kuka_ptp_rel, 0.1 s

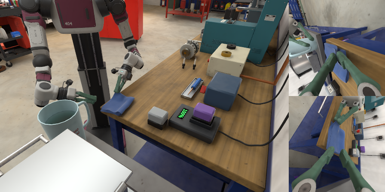R joints 29 0 50 -114 84 -159, 439 40 947, -12 88 -45, 48 45 75, 16. L joints -24 17 109 -122 49 -139, 339 164 914, 62 -48 -62, -56 28 -78, 2. Torso joints 875. Camera 1132 156 1453, -79 16 -59, 20 98 0

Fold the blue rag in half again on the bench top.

R: PTP_REL {A1 -0.08, A2 -0.03, A3 0.18, A4 -0.06, A5 0.03, A6 0.08}
L: PTP_REL {A1 -0.06, A2 0.03, A3 0.02, A4 0.08, A5 -0.04, A6 -0.05}
L: GRIP(0.0)
